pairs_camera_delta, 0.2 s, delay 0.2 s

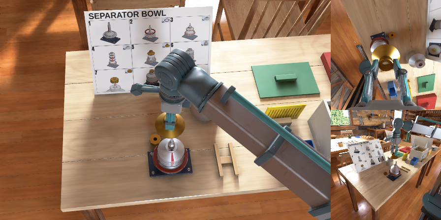R 15 23 1028, -3 50 87, 13 -86 50, 37. Camera 1942, 2 -50 -86

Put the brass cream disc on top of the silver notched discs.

position x=+6 y=+40 z=+4 rotation rx=-0.3 ry=+0.1 rz=-0.1 grip=-35
